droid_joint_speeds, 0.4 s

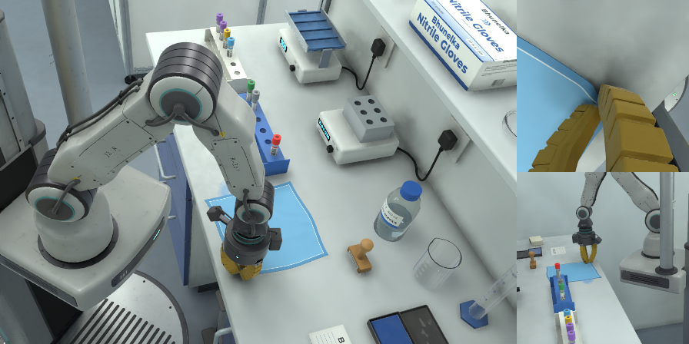R joints -22 32 128 20 20, 368 125 5, 0 0 -100, 4 -100 0, 3. Torso joints 480. Camera 528 -373 929, -21 62 -75, 88 45 13

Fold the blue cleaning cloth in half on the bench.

[-0.04, 0.01, -0.02, 0.01, 0.04, 0.98, 0.000]
